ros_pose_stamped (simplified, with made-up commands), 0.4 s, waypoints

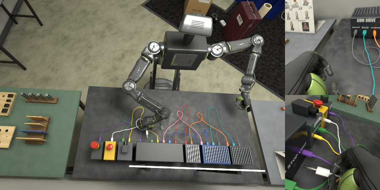R 551 -242 63, 38 -2 -92, -9 -100 -2, 0, tips 17 37 106, 19 52 108, 7 44 63, -10 42 57, -21 41 51. L 367 452 116, 24 -30 -92, -78 -63 0, 5, tips 18 -32 107, 18 -61 108, 7 -44 74, -10 -40 66, -22 -39 60. Base. Camera 790 -334 1258, -40 5 -92, -1 100 6
right_pose: {position: {x: 0.5514, y: -0.2419, z: 0.0630}, orientation: {x: 0.980, y: -0.045, z: 0.195, w: 0.001}}
right_gripper: {position: 0.0000}
right_thumb: {thumb_x: 0.0169, thumb_y: 0.0369, thumb_z: 0.1059}
right_index: {index_x: 0.0191, index_y: 0.0518, index_z: 0.1078}
right_middle: {middle_x: 0.0065, middle_y: 0.0444, middle_z: 0.0630}
right_ring: {ring_x: -0.0100, ring_y: 0.0421, ring_z: 0.0565}
right_little: {little_x: -0.0215, little_y: 0.0414, little_z: 0.0514}
left_pose: {position: {x: 0.3668, y: 0.4523, z: 0.1160}, orientation: {x: 0.885, y: -0.424, z: 0.176, w: 0.084}}
left_gripper: {position: 0.0054}
left_thumb: {thumb_x: 0.0180, thumb_y: -0.0320, thumb_z: 0.1068}
left_index: {index_x: 0.0182, index_y: -0.0610, index_z: 0.1077}
left_middle: {middle_x: 0.0065, middle_y: -0.0438, middle_z: 0.0737}
left_ring: {ring_x: -0.0100, ring_y: -0.0401, ring_z: 0.0657}
left_little: {little_x: -0.0215, little_y: -0.0389, little_z: 0.0596}
base: {forward: 0.0000, left: 0.0000, turn_left: 0.000}

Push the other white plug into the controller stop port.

right_pose: {position: {x: 0.5629, y: -0.2430, z: 0.0501}, orientation: {x: 0.980, y: -0.047, z: 0.195, w: 0.002}}
right_thumb: {thumb_x: 0.0190, thumb_y: 0.0467, thumb_z: 0.1009}
right_index: {index_x: 0.0211, index_y: 0.0438, index_z: 0.1026}
right_middle: {middle_x: 0.0065, middle_y: 0.0444, middle_z: 0.0629}
right_ring: {ring_x: -0.0105, ring_y: 0.0417, ring_z: 0.0570}
right_little: {little_x: -0.0211, little_y: 0.0415, little_z: 0.0512}
left_pose: {position: {x: 0.3668, y: 0.4521, z: 0.1161}, orientation: {x: 0.884, y: -0.424, z: 0.176, w: 0.084}}
left_gripper: {position: 0.0053}
left_thumb: {thumb_x: 0.0179, thumb_y: -0.0321, thumb_z: 0.1068}
left_index: {index_x: 0.0181, index_y: -0.0608, index_z: 0.1076}
left_middle: {middle_x: 0.0065, middle_y: -0.0443, middle_z: 0.0731}
left_ring: {ring_x: -0.0100, ring_y: -0.0400, ring_z: 0.0657}
left_little: {little_x: -0.0210, little_y: -0.0390, little_z: 0.0590}
base: {forward: 0.0002, left: 0.0000, turn_left: 0.001}
